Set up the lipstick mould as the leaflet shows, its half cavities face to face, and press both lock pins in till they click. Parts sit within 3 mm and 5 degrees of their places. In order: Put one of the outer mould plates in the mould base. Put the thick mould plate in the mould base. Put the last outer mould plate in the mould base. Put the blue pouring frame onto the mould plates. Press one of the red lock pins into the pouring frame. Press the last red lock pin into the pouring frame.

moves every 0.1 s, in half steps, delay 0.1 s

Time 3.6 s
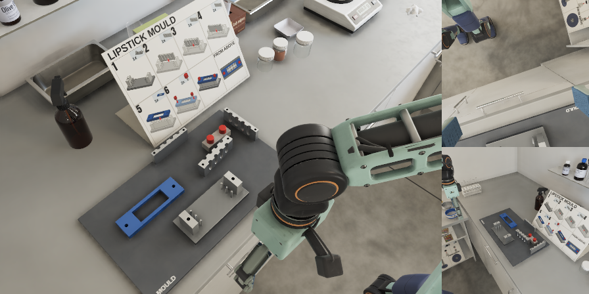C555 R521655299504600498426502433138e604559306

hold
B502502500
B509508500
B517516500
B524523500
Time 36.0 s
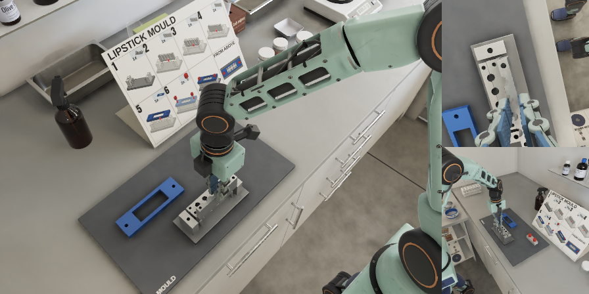C555 R497690353501600504572502431012e566570341

hold
hold
R498502502
R498506502
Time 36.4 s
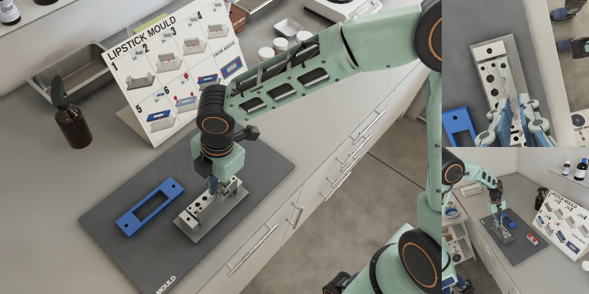C555 R497690353501600504572502431012e566570341

R498510502
R498512500
R498514500
R498512502
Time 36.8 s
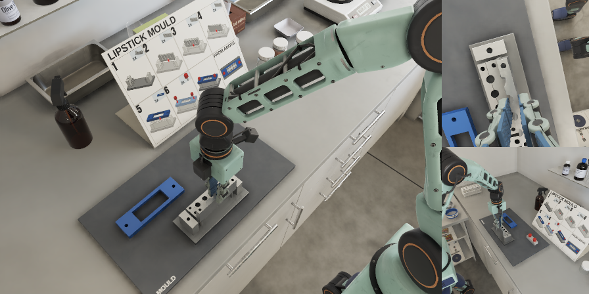C555 R496693353501600504572502431012e564571343

R498508502
R500506502
hold
hold
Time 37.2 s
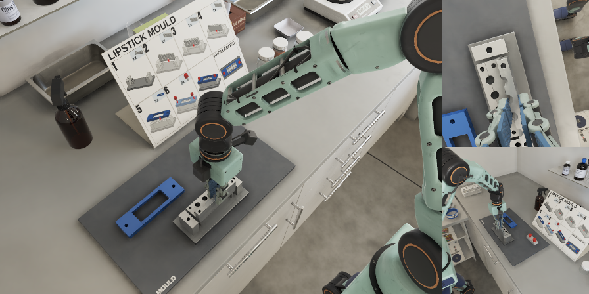C555 R496695354501600504572502431012e563572344

hold
R500500500500500502500
hold
R500502500
R500506500
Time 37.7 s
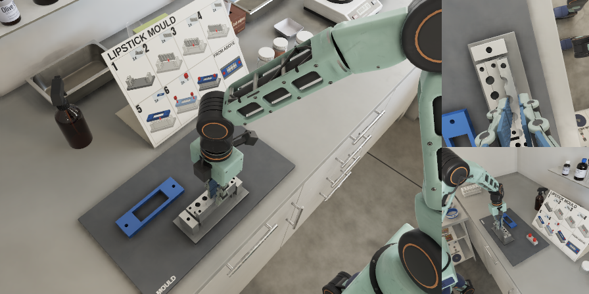C555 R496695354500600504572502431012e564572344

R500508500
R500506500
R500504500
R498502500
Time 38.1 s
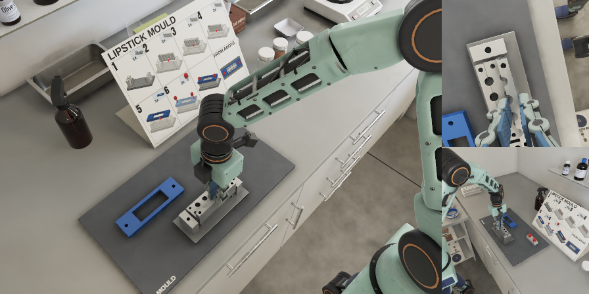C555 R496697354500600504572502431012e563572344

hold
hold
R500502500
R500504500
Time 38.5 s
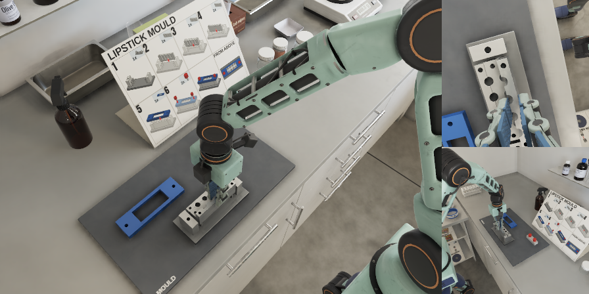C555 R496697353500600504572502431012e563573345

R500506500
R500508500
R500508500
R500508500
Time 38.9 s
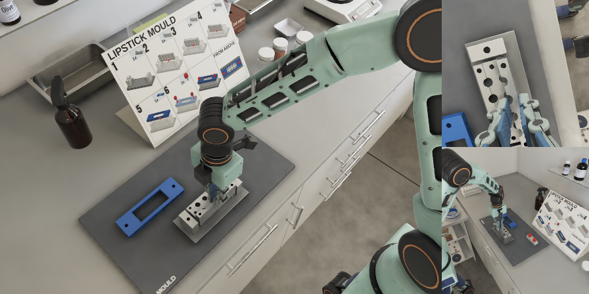C555 R496699353500600504572502431012e562573345

R500506500
R500504500
R500502500
hold
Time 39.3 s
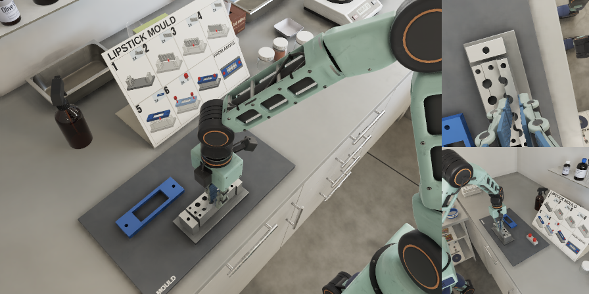C555 R496700353500600504572502431012e561574346

hold
hold
R500500500500500500516
hold
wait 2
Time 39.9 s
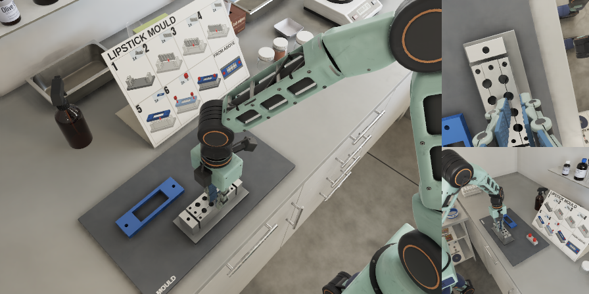C555 R496700353500600504572502431027e561574346

hold
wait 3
R500488500500500500540
R498476500500500500540e513494499
R482472500500500500540
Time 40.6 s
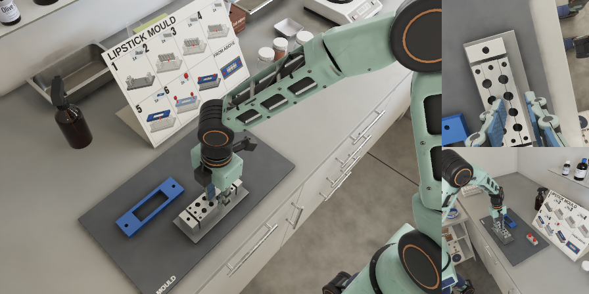C555 R496698354500600504572502431032e563573345

R463476502500500500540
R442486502
R432496502
R429500507
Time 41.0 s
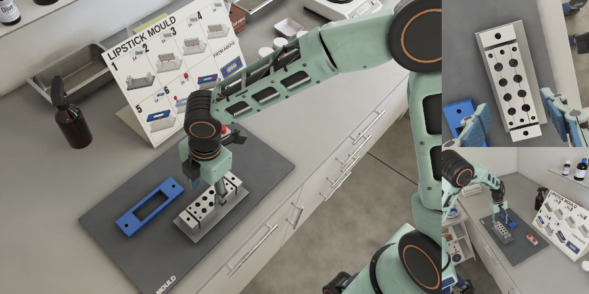C555 R487694354500600504572502431076e556577348

R433500508
R435500506
R436502504
R433502506
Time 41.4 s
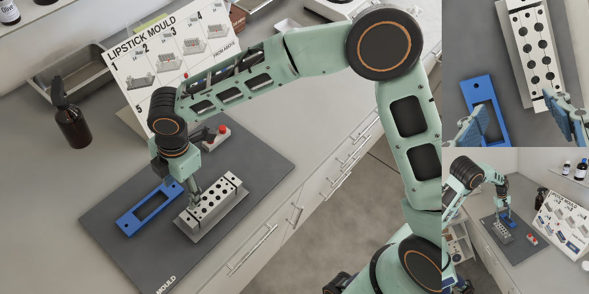C555 R472694355501600504572502431076e546585350

R435504508502500500500
R437514509
R443526508
R464540506
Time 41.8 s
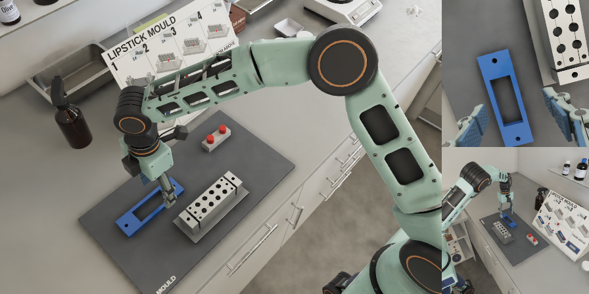C555 R457696357501600504572502431076e535594351

R485546501
R495540497
R498530498
R500516498500500500500
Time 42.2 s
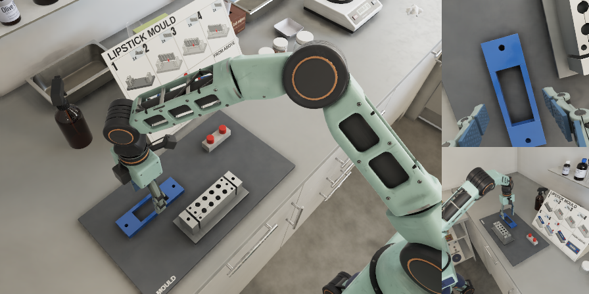C555 R454705357501600504572502431076e531599352

R500506500
R500500500
hold
R500500500
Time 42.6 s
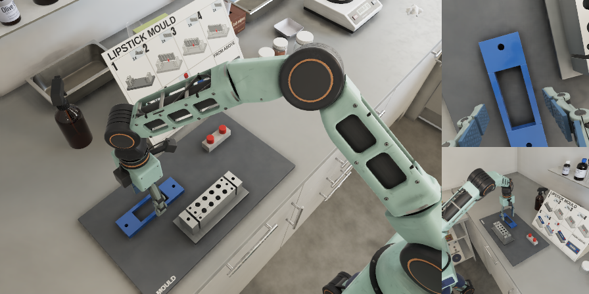C555 R454706357501600504572502431076e531599352

R500504500
R500510500
R500516498
R500520498
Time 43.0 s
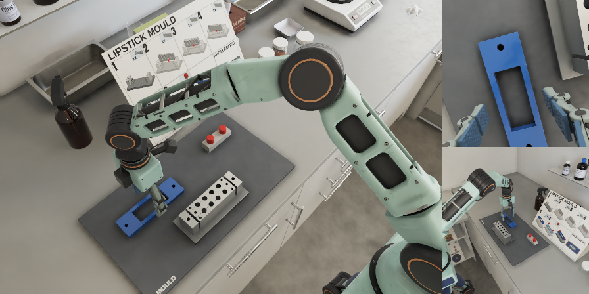C555 R454708357501600504572502431076e530600352

R500522500
R500520500
R500516500
R500510500
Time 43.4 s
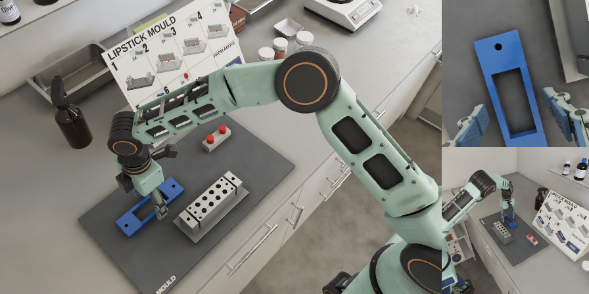C555 R454712357501600504572502431076e529602352

hold
R500502500
R500500500
hold
R500500500500500500460
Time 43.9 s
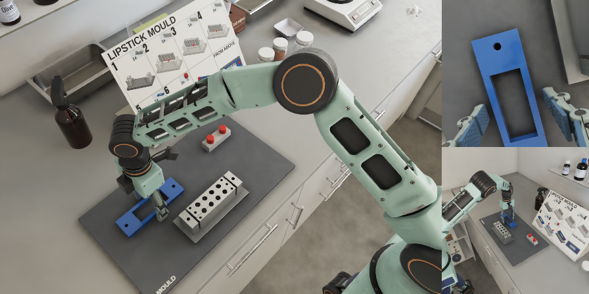C555 R454713357501600504572502431076e529602352

R500500500500500500460
R500500500500500500460
R500500500500500500460
R500500500500500500460
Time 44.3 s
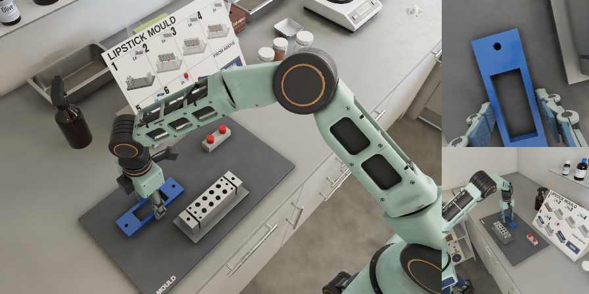C555 R454714357501600504572502431055e529602352

R500500500500500500490
R500500500500500500490
R500500500500500500490
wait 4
R500488500
R502476498
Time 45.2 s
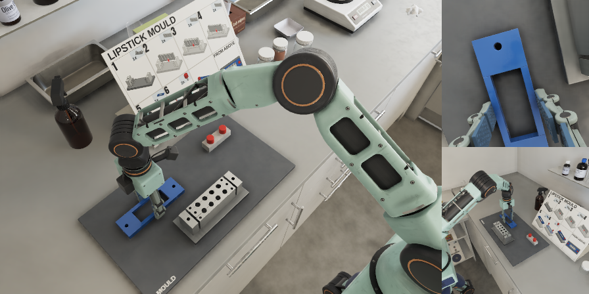C555 R454713357501600504572502431055e529602352

R500460498e514484501
R500450498
R500442500
R504438501
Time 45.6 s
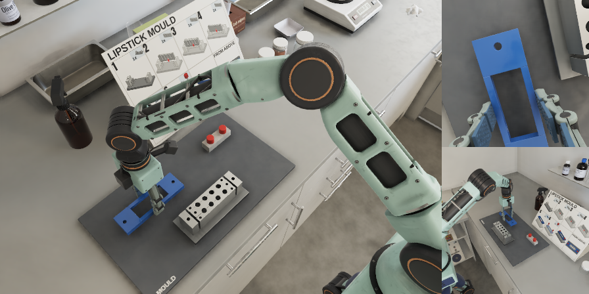C555 R454702356501600504572502431055e532597351

R520444500
R539456500
R553476501
R561492501
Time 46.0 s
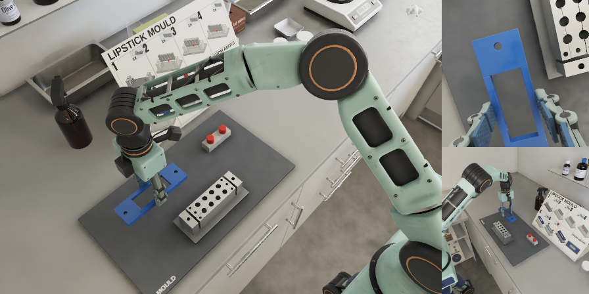C555 R460693357501600505572503431055e540589350

R564500500
R566500500
R566500500
R566500500
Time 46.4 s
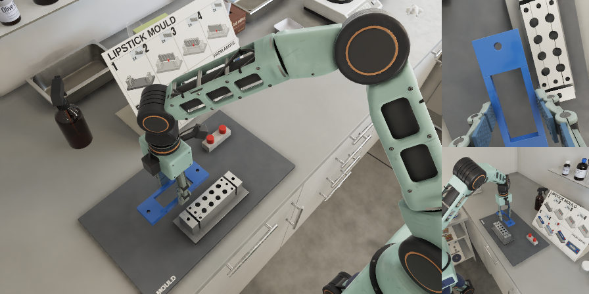C555 R474693357501600504572503431055e551581349

R566498498
R564500500
R557508500
R547516502
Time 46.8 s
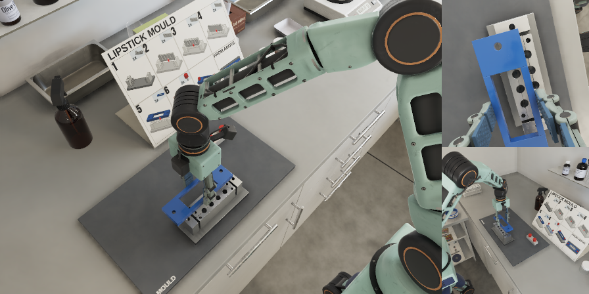C555 R490694356501600504572502431055e560575347

R526520502
R508520500
R500514500
hold
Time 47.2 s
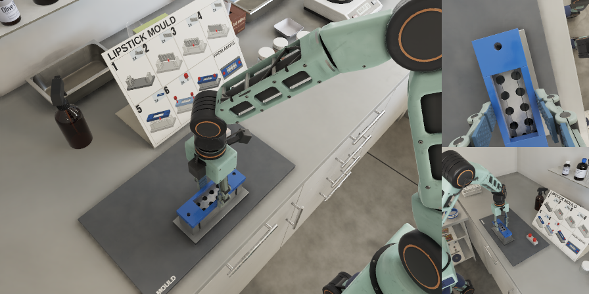C555 R493698357501600504572502431055e560575347

hold
hold
R500500498
R498502500
hold
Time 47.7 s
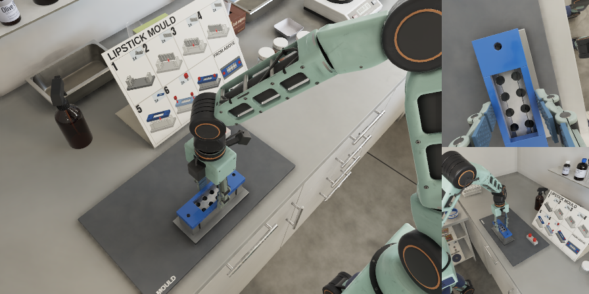C555 R493699357501600504572502431055e560575347

R498500500
hold
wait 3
R498500500
R498502500
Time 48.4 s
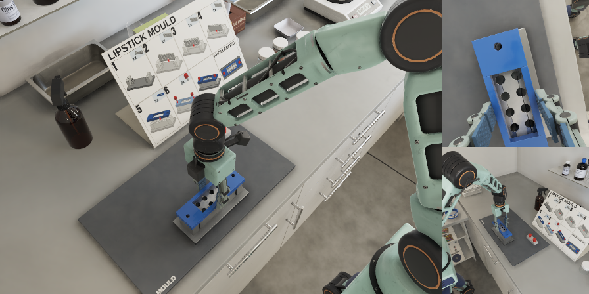C555 R493699357501600504572502431055e559576348

R500504500
R500504498
R500506498
R500508498
hold
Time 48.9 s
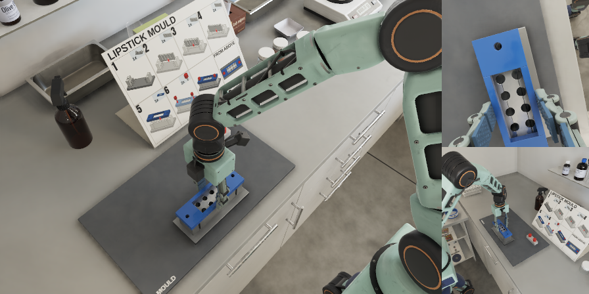C555 R493699356501600504572502431055e559576348

hold
hold
R500506498
R500504498
R500502498
R502502498
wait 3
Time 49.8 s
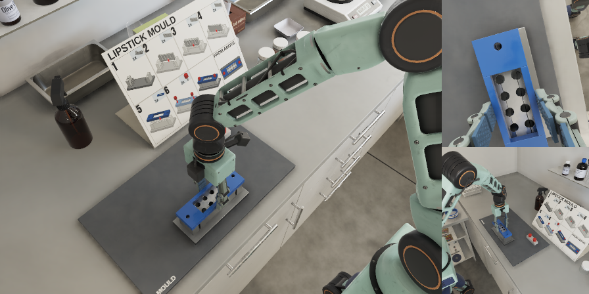C555 R493700356501600504572502431055e559576348

hold
R500500500
hold
R502502500e503504507
R502502500
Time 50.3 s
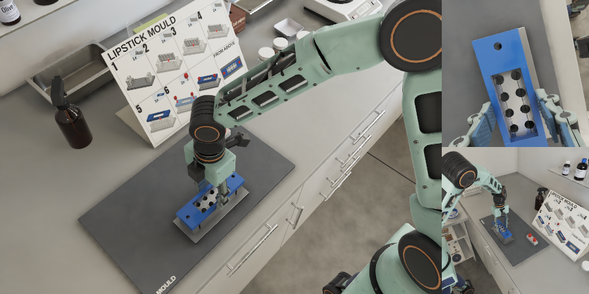C555 R493700356501600504572502431055e559576348

R500502500
hold
hold
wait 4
R500500500500500500515
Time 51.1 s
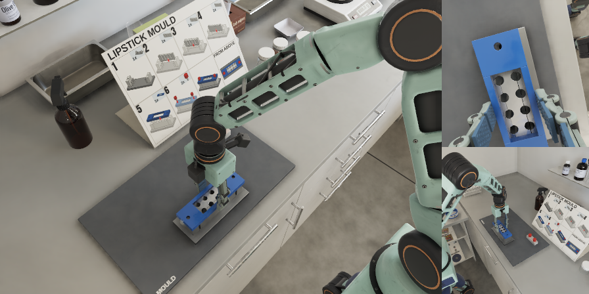C555 R493700356501600504572502431055e559576349

hold
hold
hold
hold
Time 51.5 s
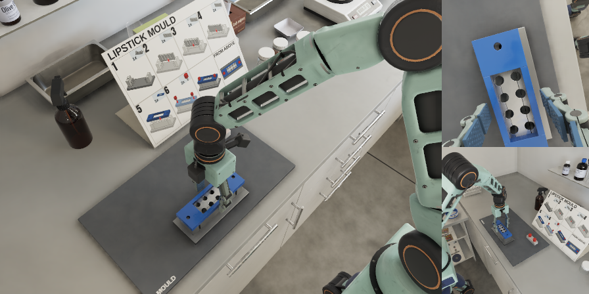C555 R493700356501600504572502431070e559576349

hold
R500488502
R500478502
R501472504
R503474503
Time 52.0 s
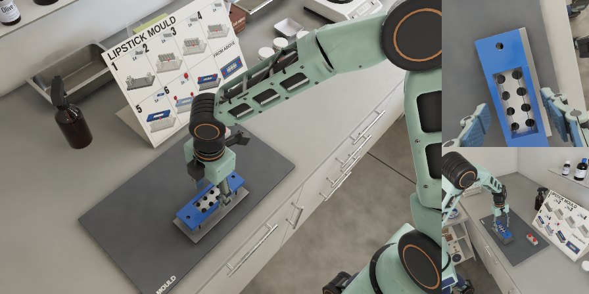C555 R493696357501600504572502431070e561575347

R502484502
R500496500
hold
hold
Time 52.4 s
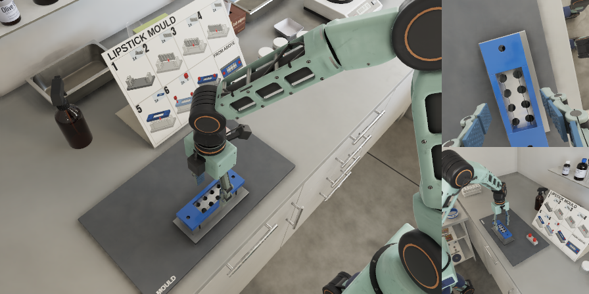C555 R493694357501600504572502431070e562574347

R499496514500500500472
R500494529
R500492545
R497490559
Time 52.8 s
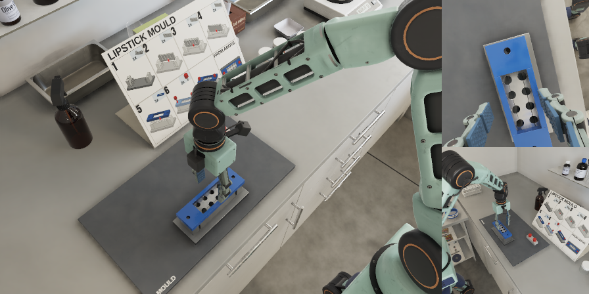C555 R493693361501600504572502431053e563575349

R495492571
R496498577
R499502580
R501502582
